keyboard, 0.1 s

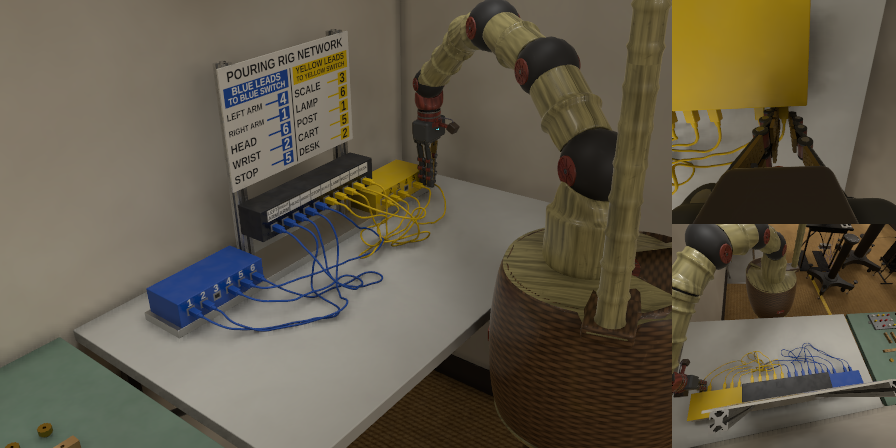R 221 803 1883, 1 100 0, 65 0 76, 14. Base. Camera 864, -2 44 90, 100 6 0

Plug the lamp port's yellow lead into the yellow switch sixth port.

> z15
